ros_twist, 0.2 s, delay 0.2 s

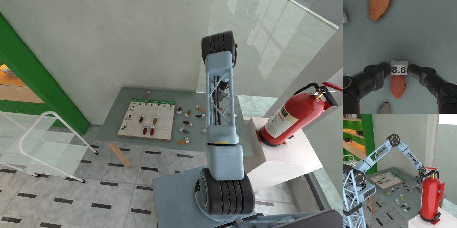R 696 -349 43, 1 0 -100, 88 -47 0, 22, tips 0 -25 175, 30 112 167, 0 20 178, -30 113 166. Camera 14 185 916, 61 -14 -78, -23 -97 0

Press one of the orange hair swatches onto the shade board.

twist: {linear: {x: -0.048, y: 0.235, z: 0.044}, angular: {x: 0.00, y: -0.03, z: -0.71}}
gripper: {position: 0.008}
thumb: {thumb_x: 0.000, thumb_y: 0.000, thumb_z: 0.000}
index: {index_x: 0.000, index_y: -0.015, index_z: 0.009}
middle: {middle_x: 0.000, middle_y: 0.000, middle_z: 0.000}
ring: {ring_x: 0.000, ring_y: -0.025, ring_z: 0.014}
